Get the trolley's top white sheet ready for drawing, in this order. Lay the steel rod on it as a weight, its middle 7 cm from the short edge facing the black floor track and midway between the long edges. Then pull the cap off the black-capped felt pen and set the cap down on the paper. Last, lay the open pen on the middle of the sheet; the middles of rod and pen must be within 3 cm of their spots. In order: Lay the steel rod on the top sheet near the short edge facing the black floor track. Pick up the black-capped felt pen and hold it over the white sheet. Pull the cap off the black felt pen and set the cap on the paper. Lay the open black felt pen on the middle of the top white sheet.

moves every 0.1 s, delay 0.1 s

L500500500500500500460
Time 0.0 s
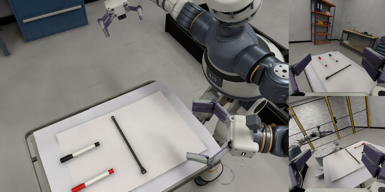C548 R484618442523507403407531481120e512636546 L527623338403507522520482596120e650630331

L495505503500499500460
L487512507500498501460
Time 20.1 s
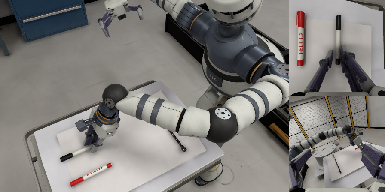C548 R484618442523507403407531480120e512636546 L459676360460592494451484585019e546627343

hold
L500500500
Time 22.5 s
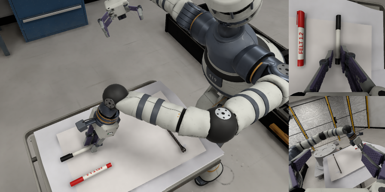C548 R484618442523507403407531480120e512636546 L459676360460592494451484585019e546627343

hold
hold
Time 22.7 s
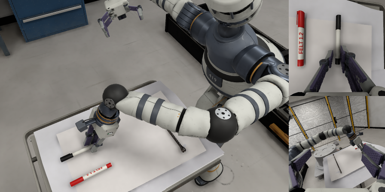C548 R484618442523507403407531480120e512636546 L459676360460592494451484585019e546627343

hold
hold
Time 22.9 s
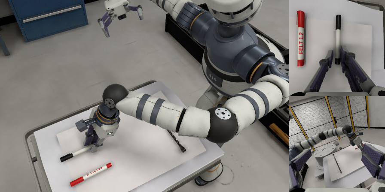C548 R484618442523507403407531480120e512636546 L459676360460592494451484585019e546627343

hold
hold
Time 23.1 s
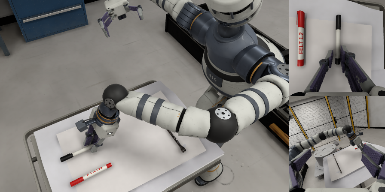C548 R484618442523507403407531480120e512636546 L459676360460592494451484585019e546627343

hold
hold
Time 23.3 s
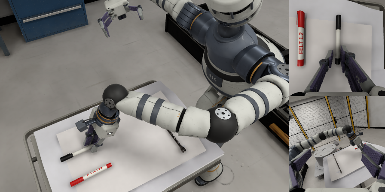C548 R484618442523507403407531480120e512636546 L459676360460592494451484585019e546627343

hold
hold
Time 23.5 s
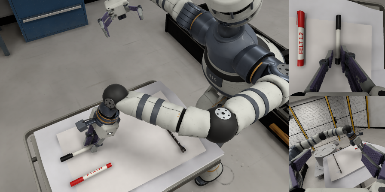C548 R484618442523507403407531480120e512636546 L459676360460592494451484585019e546627343

hold
hold
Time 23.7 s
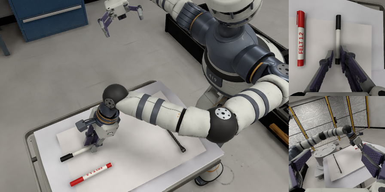C548 R484618442523507403407531480120e512636546 L459676360460592494451484585019e546627343

hold
hold
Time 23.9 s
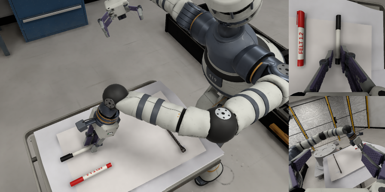C548 R484618442523507403407531480120e512636546 L459676360460592494451484585019e546627343

hold
hold
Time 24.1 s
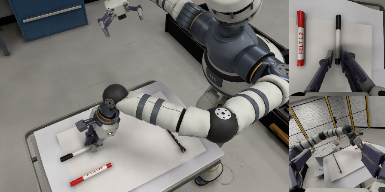C548 R484618442523507403407531480120e512636546 L459676360460592494451484585019e546627343

hold
hold
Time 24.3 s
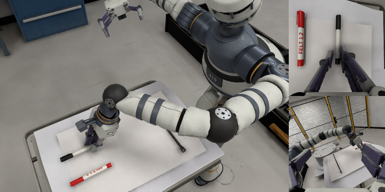C548 R484618442523507403407531480120e512636546 L459676360460592494451484585019e546627343

L500499500500500500490
L499499501500501500500
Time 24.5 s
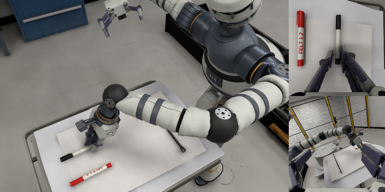C548 R484618442523507403407531480120e512636546 L459676360460592494451484585019e546627343

L499500501500502500500
L499501501
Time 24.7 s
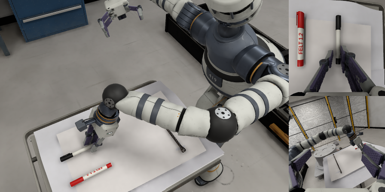C548 R484618442523507403407531480120e512636546 L459676361460592494452484586019e546627343

hold
L500498500
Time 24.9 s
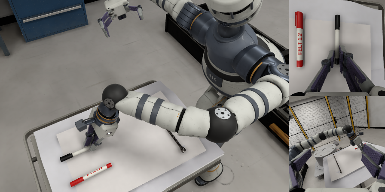C548 R484618442523507403407531480120e512636546 L459676361460592495452484586012e546627343

L500496500
L500493500
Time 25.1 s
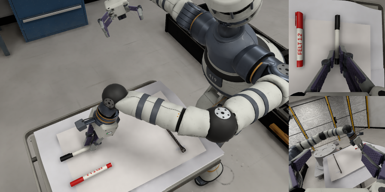C548 R484618442523507403407531480120e512636546 L459675361460592495452484586012e546626343

L500491500
L500488500
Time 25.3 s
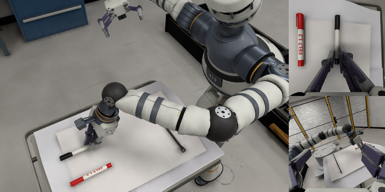C548 R484618442523507403407531480120e512636546 L459673361460592495452484586012e546625343

L500487500
L500491500
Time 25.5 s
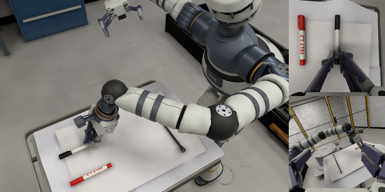C548 R484618442523507403407531480120e512636546 L459670361460592495452484586012e546624344

hold
hold
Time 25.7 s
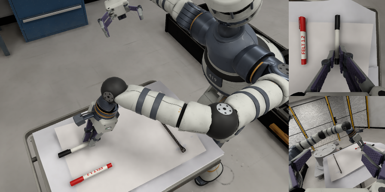C548 R484618442523507403407531480120e512636546 L459670361460592495452484586012e546624344

hold
hold
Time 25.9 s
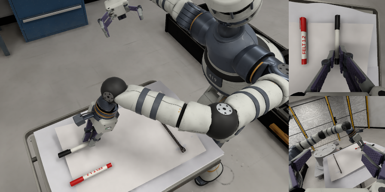C548 R484618442523507403407531480120e512636546 L459670361460592495452484586012e546624344

hold
hold
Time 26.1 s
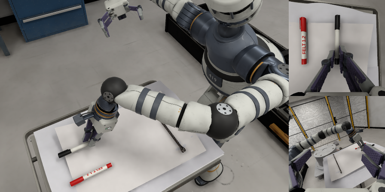C548 R484618442523507403407531480120e512636546 L459670361460592495452484586012e546624344

R499503493502498503460 L502496501500504500500
R497507485505497506460 L505493501500508500500
